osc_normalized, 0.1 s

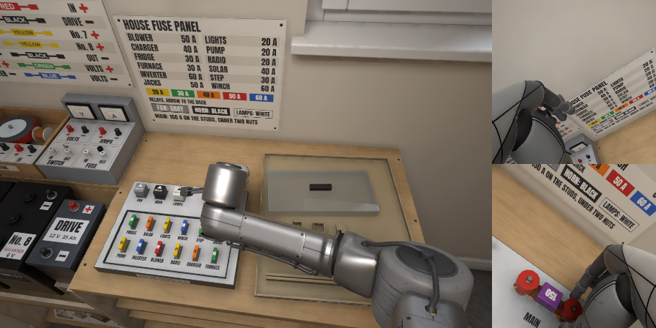R 695 -121 60, -1 0 -100, 100 -10 -1, 16, tips 15 28 134, 16 75 135, 7 46 77, -11 43 70. L 688 70 619, 0 0 -100, -100 0 0, 104, tips 9 10 133, 25 -112 135, 7 -113 135, -11 -113 131. Base. Camera 257 -187 711, 65 4 -76, 2 -100 -3

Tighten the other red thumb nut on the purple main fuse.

[-0.001, -0.002, 0.003, 0.005, -0.002, 0.275, 0.67, 0.000, 0.000, 0.000, 0.000, 0.000, 0.000, 0.000, 0.000, 0.000, 0.000, -0.001, 0.006, 0.000, 0.000, 0.000, 0.000, 0.000, 0.000, -1.00, 0.000, 0.000, 0.000, 0.000, 0.000, 0.000, 0.000, 0.000, 0.000, 0.000, 0.000, 0.000, 0.000, 0.000, 0.000]
